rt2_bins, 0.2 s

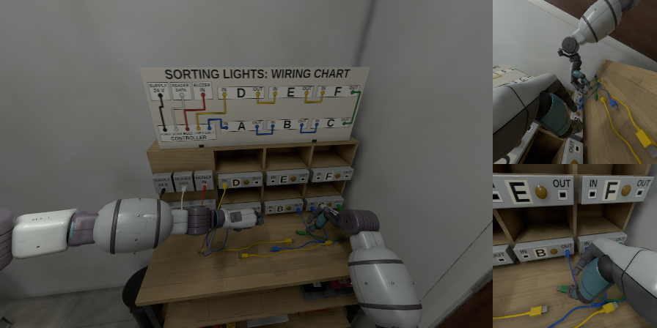R 736 -286 66, 18 48 -86, 94 -35 0, 15, tips 22 33 153, 23 82 155, 9 55 92. L 683 -33 128, 55 -38 -75, 2 90 -44, 11, tips 22 -36 153, 24 -80 155, 9 -55 93. Base. Head 0 29. Camera 156 0 695, 88 0 -48, 0 -100 0

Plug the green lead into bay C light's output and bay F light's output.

0 128 135 121 129 128 137 223 128 128 128 128 128 128 128 128 128 128 128 128 128 128 128 232 128 128 128 128 128 128 128 128 128 128 128 128 128 128
